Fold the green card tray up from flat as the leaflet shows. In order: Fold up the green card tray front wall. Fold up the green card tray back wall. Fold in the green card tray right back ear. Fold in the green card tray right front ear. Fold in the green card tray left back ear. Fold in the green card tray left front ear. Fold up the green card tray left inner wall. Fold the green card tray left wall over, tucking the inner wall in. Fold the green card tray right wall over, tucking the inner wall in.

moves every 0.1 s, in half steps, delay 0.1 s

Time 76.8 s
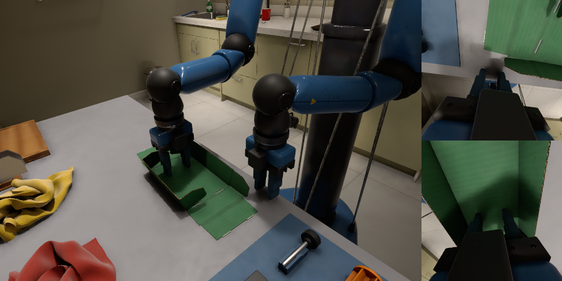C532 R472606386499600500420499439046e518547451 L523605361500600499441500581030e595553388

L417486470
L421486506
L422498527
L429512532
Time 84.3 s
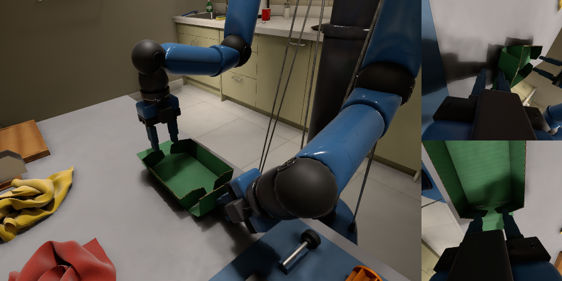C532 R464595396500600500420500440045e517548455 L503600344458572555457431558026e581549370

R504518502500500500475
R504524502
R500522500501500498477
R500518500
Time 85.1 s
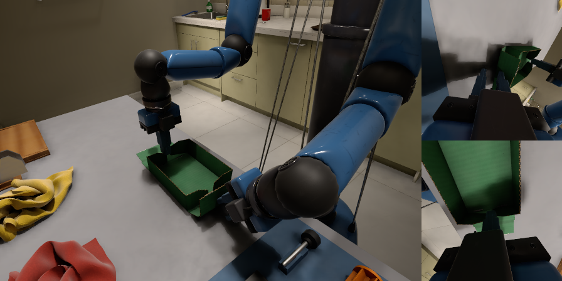C532 R464599395499600498420498440000e517549456 L503600345458572555457431558026e581549370

hold
hold
hold
R501512503
R497498501
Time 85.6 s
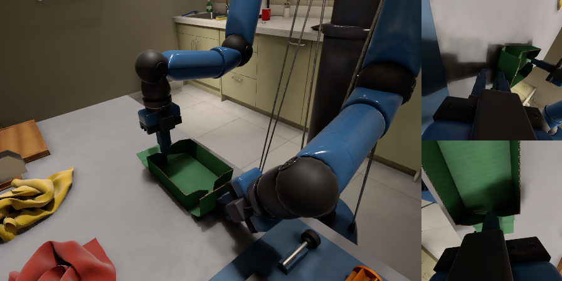C532 R464599395498600498420498440000e517549456 L503600345458572555457431558026e581549370

R496482500
R498466499503500499540
R504466502500500500540
R506478501500500500540
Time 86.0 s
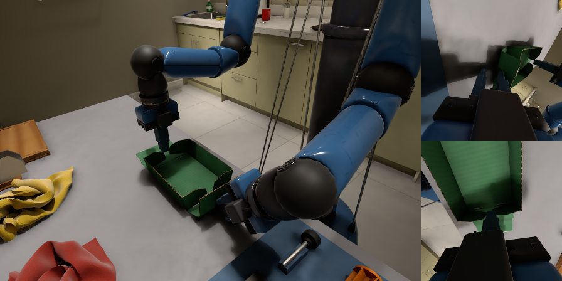C532 R464595395500600500420500440000e516548455 L503600344458572555457431558026e581550370

R504492502500500500540
R500498500500500500540
R500500500500500500540
R500500500500500500540
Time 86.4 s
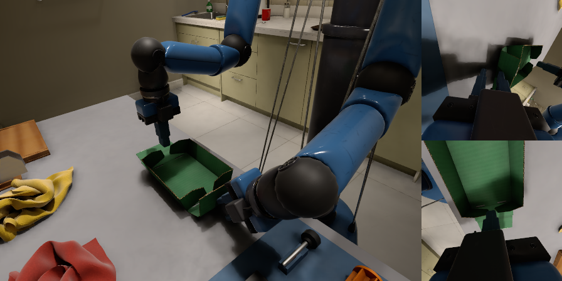C532 R464592396500600500420500440000e517548455 L503600344458572555457431558026e581549370

R500500500500500500540
R502500501500500500528
hold
hold
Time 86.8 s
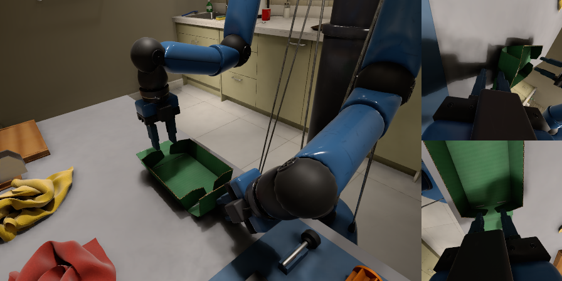C532 R465592396500600500420500440046e517548455 L503600344458572555457431558026e581549370

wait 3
R502498501
hold
R502500501
hold
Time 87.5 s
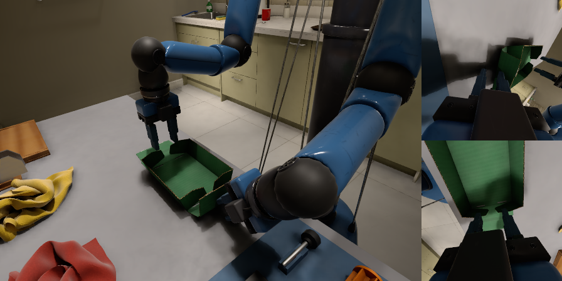C532 R465592396500600500420500440046e517548455 L503600344458572555457431558026e581549370

hold
R500512500
R500522500500500500497
R502522501500500500507
R502518501500500500490
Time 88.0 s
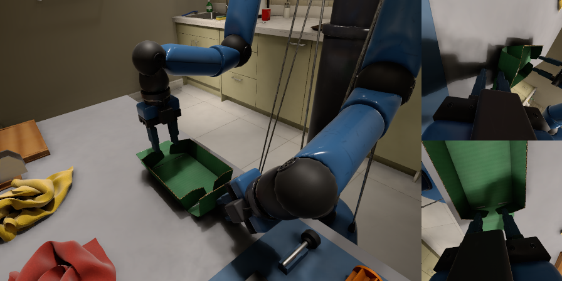C532 R465595396500600500420499440044e517549455 L503600344458572555457431558026e581549370

R503520503501500498489
R503526503501500498479
R501526503
R502520501500500500491
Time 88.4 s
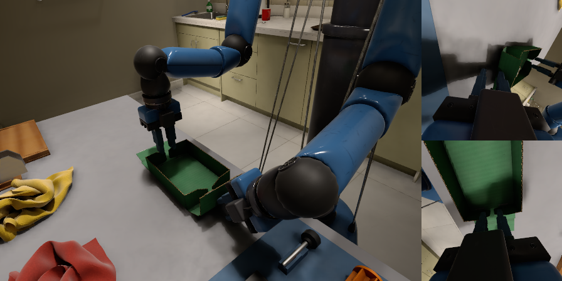C532 R465598396500600500420500440019e517549456 L503600344458572555457431558026e581549370

R503524503
R501526503500500500491
R501528503
R498530499
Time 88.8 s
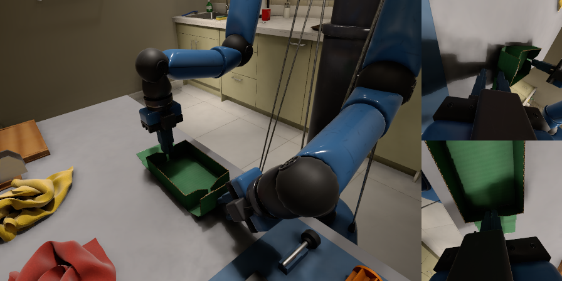C532 R466599396500600500420500440000e518549456 L503600345458572555457431558026e581549370

hold
hold
hold
hold
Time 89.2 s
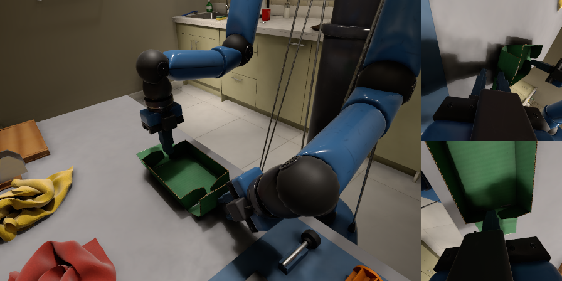C532 R466599396500600500420500440000e518549456 L504600345458572555457431558026e581549370

R498512499
R500498500
R500480500
R498466499500500500540
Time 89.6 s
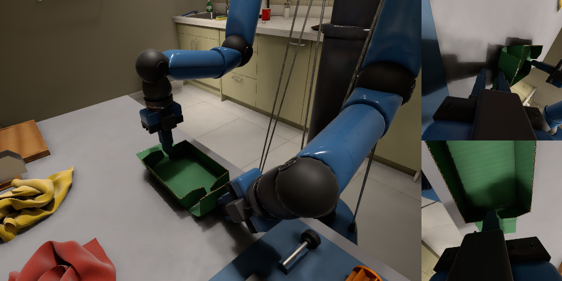C532 R466598396500600500420500440000e518549456 L503600344458572555457431558026e581550370

R496470498500500500540
R496486498500500500540
R496496498500500500540
R498500499500500500540
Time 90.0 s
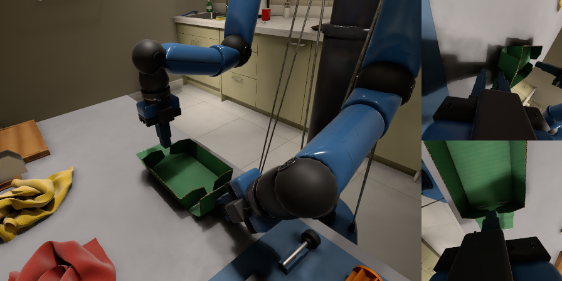C532 R465593396500600500420500440006e517548455 L503600344458572555457431558026e581550370

hold
hold
hold
hold
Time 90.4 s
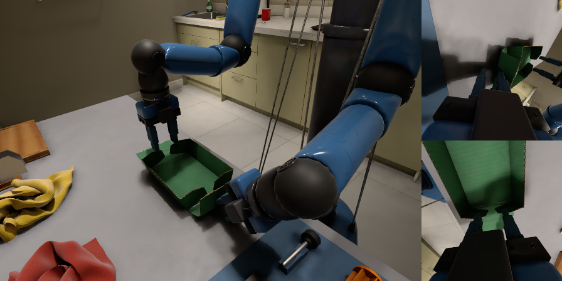C532 R465593396500600500420500440046e517548455 L503600344458572555457431558026e581549370

hold
R500508500
R502516501500500500496
R502516501
